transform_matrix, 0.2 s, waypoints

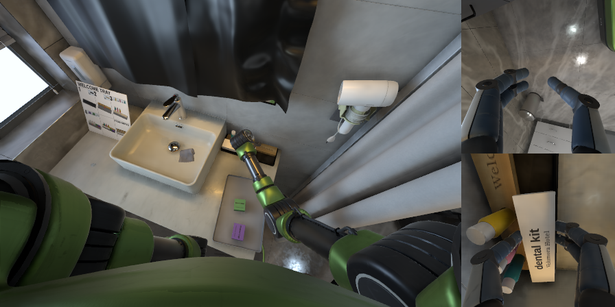R 612 -22 854, 12 -3 -99, -96 24 -13, 47, tips 0 -32 145, 12 32 146, -12 32 146. L 47 480 743, 0 34 -94, -51 -81 -29, 30, tips 0 24 145, 12 -23 146, -12 -23 146. Base. Camera 98 7 1692, 49 5 -87, 9 -100 0
right matrix: -0.241 -0.963 0.121 0.612 -0.970 0.239 -0.032 -0.022 0.002 -0.125 -0.992 0.854; gripper: 0.047; thumb: 0.000 -0.032 0.145; index: 0.012 0.032 0.146; middle: -0.012 0.032 0.146
left matrix: 0.858 -0.513 0.001 0.047 -0.482 -0.806 0.343 0.480 -0.175 -0.295 -0.939 0.743; gripper: 0.030; thumb: 0.000 0.024 0.145; index: 0.012 -0.023 0.146; middle: -0.012 -0.023 0.146
base: 0.000 0.000 0.000

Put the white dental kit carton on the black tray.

right matrix: -0.243 -0.962 0.122 0.612 -0.970 0.240 -0.033 -0.022 0.002 -0.126 -0.992 0.847; gripper: 0.032; thumb: 0.000 -0.021 0.143; index: 0.012 0.022 0.144; middle: -0.012 0.023 0.144
left matrix: 0.859 -0.513 0.001 0.047 -0.482 -0.806 0.344 0.480 -0.175 -0.296 -0.939 0.743; middle: -0.012 -0.022 0.146
